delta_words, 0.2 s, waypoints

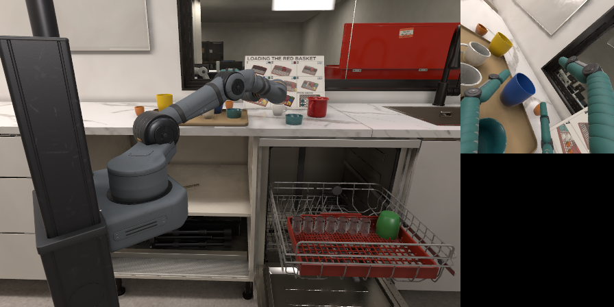R -36 123 1284, -72 0 69, 0 -100 0, 116. Base. Camera 958, 0 33 94, 100 0 0

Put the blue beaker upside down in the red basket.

R left 2 down 1 away 3 tipaway 0 B500500500
